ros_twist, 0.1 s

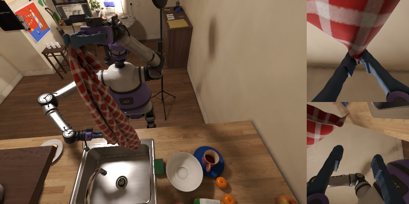R 509 -83 204, -14 93 -33, -65 -33 -68, 55. L 594 58 852, 92 -25 31, 26 96 0, 2. Camera 925 241 1004, -63 -1 -78, 6 100 -6

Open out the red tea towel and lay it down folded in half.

right_twist: {linear: {x: 0.097, y: 0.048, z: -0.054}, angular: {x: 0.53, y: 1.33, z: 0.17}}
right_gripper: {position: 0.055}
left_twist: {linear: {x: 0.000, y: 0.000, z: 0.000}, angular: {x: 0.00, y: 0.00, z: 0.00}}
left_gripper: {position: 0.000}
